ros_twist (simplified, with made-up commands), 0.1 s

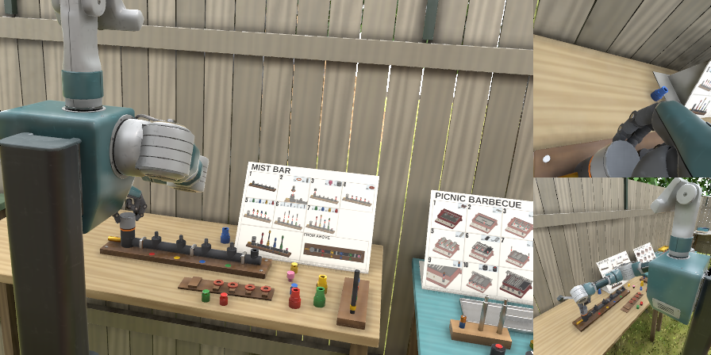R 526 161 112, 0 0 -100, 77 -64 0, 40, tips 15 18 124, 24 72 125, 6 73 125, -10 43 56, -22 42 51. Base. Camera -869 -568 745, 93 20 -30, 22 -97 5

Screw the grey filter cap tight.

twist: {linear: {x: 0.000, y: 0.000, z: 0.000}, angular: {x: 0.00, y: 0.00, z: 0.00}}
gripper: {position: 0.041}
thumb: {thumb_x: 0.000, thumb_y: -0.018, thumb_z: 0.001}
index: {index_x: 0.001, index_y: 0.013, index_z: 0.001}
middle: {middle_x: 0.000, middle_y: 0.013, middle_z: 0.001}
ring: {ring_x: 0.000, ring_y: 0.000, ring_z: 0.000}
little: {little_x: 0.000, little_y: 0.000, little_z: 0.000}
cmd_vel: {linear: {x: 0.000, y: 0.000}, angular: {z: 0.00}}
